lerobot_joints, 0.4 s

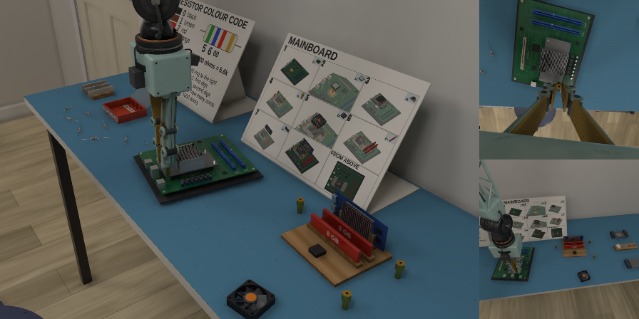R joints 31 44 131 0 6 -23, 515 -286 89, -2 1 -100, -13 -99 -1, 13. Torso joints 232. Camera 75 -1125 632, 52 68 -51, 79 -61 0
{"j1.pos": 30.5, "j2.pos": 44.5, "j3.pos": 130.8, "j4.pos": -0.3, "j5.pos": 6.0, "j6.pos": -22.9, "grip.pos": 7, "t1.pos": 232.1}

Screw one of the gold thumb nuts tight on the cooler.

{"j1.pos": 30.6, "j2.pos": 44.5, "j3.pos": 130.8, "j4.pos": 1.4, "j5.pos": 6.0, "j6.pos": -18.3, "grip.pos": 0, "t1.pos": 232.1}
